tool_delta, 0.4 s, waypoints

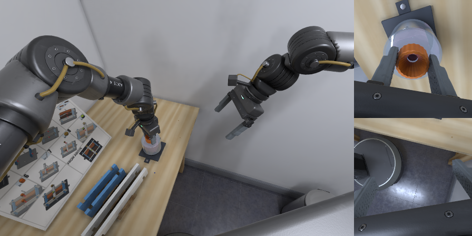R 159 429 361, -50 87 -7, -14 0 99, 110. L -119 609 417, 0 100 -1, -67 0 74, 43. Base. Head -14 49. Camera 709, 0 75 66, 100 0 0

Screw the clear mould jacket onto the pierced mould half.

R499501500 L496500501499500558490 B500500500 E500500
